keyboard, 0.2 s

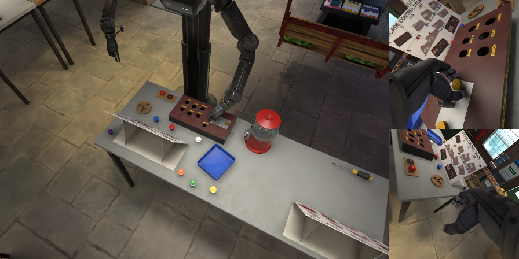R -489 1077 1236, 0 100 0, 21 0 -98, 50, tips 13 8 104, 20 71 106, 5 71 105, -8 34 56, -18 33 50. L 121 1215 858, -1 100 0, 94 1 35, 32, tips 13 -17 104, 20 -62 105, 5 -62 105, -8 -34 52, -18 -33 47. Base. Camera 2090, 0 84 54, 100 0 0

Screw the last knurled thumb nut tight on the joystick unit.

L> d1 f1 q16 x1 ring 0 0 1
